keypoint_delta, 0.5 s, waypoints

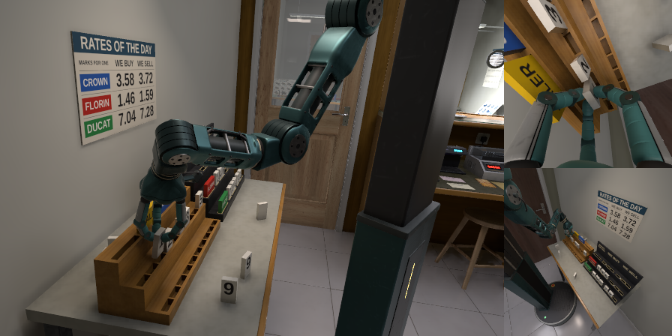R -180 367 617, -14 99 2, 36 7 -93, 12, tips 0 -12 150, 16 9 152, -11 6 150. Base. Camera 503, 2 31 95, 100 -7 0

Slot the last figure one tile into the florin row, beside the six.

R479427517464489434460483458t500504498i490494495m505497497 B500500500
